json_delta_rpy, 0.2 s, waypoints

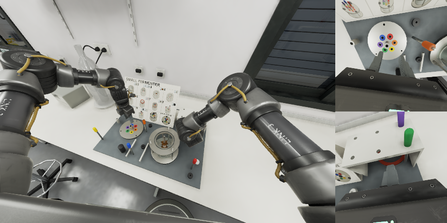R 577 -113 92, 76 -16 -63, -21 -98 0, 0. L 565 302 138, 0 0 -100, -54 -84 0, 44. Base. Camera 131 10 683, 69 7 -72, 10 -99 0

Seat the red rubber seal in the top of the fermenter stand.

{"right": {"position": {"x": 10.6, "y": -3.7, "z": -11.4}, "rotation": {"roll": -0.4, "pitch": -1.0, "yaw": 0.0}}, "left": {"position": {"x": 6.1, "y": 11.8, "z": -38.2}, "rotation": {"roll": 0.0, "pitch": 0.0, "yaw": -1.5}}}
